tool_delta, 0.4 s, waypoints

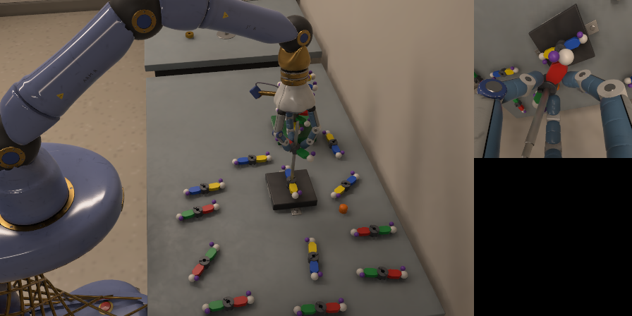R 130 732 820, 6 97 -23, 78 10 62, 26, tips 0 -21 147, 18 11 146, -18 11 146. Base. Camera 1675, 0 69 72, 100 0 0

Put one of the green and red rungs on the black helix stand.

R501501507499499500499t500501500i500500500m500499500 B500500500
